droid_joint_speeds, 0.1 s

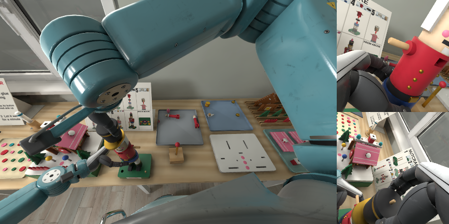R joints 121 7 -93 118 78 -72 87, 327 88 367, -1 0 -100, 85 52 -1, 46, tips 14 15 124, 24 77 125, 7 75 125. L joints 18 60 -55 115 136 -17 -17, 330 93 154, -26 -90 -35, -96 28 0, 48, tips 15 -15 125, 24 -78 125, 7 -78 125. Torso joints 417. Base. Head -16 48. Camera 112 -22 621, 64 -18 -74, -28 -96 0

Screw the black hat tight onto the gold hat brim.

[0.02, -0.03, 0.00, 0.02, -0.02, -0.06, 0.09, 0.68, 0.000, 0.000, 0.000, 0.000, 0.000, 0.000, 0.000, 0.000, 0.000, 0.00, 0.00, 0.00, 0.01, 0.00, 0.00, 0.00, 0.66, 0.000, 0.000, 0.000, 0.000, 0.000, 0.000, 0.000, 0.000, 0.000, 0.000, 0.000, 0.000, 0.00, 0.00, 0.00]
